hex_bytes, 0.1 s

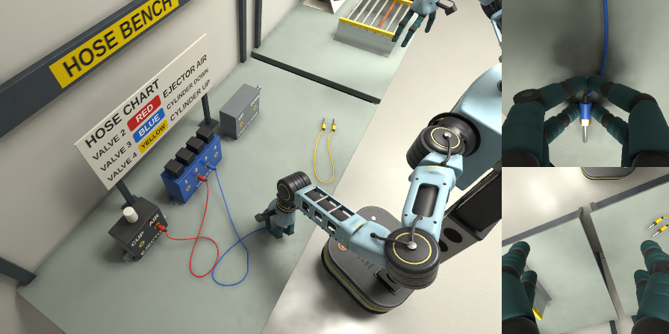R 541 599 955, 0 100 0, -78 0 -63, 112, tips 19 -66 131, 19 66 131, -19 66 131, -19 -66 131. L 81 897 388, -15 99 -8, -43 0 90, 0, tips 19 9 128, 19 -6 127, -19 -12 129, -19 13 129. Base. Camera 913, 1 82 57, 100 -1 0

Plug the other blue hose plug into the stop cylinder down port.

7FF8047FF8008008000008008008008008008008008008008008008008027FB7E6800800800FFF800800800800800800800800800800800800800800800
